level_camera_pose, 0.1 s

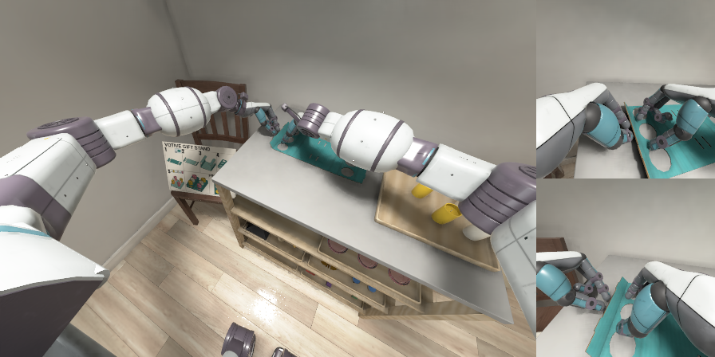R 86 511 647, -44 86 24, 49 1 87, 33, tips 17 22 154, 21 96 156, 9 55 93. L 31 503 676, 58 74 -33, -49 0 -87, 0, tips 22 -46 153, 24 -71 156, 9 -54 93. Base. Head 22 52. Camera 1375, 0 79 61, 100 0 0
R522628412456586524549501587033t500500500i500500500m500500500 L508626419558574467451500413000t500500500i500500500m500500500 B500500500 E500500

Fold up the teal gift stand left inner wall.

R525625410453584526549501587034t500501499i500499499 L507627420t500501500i500501499 E499500
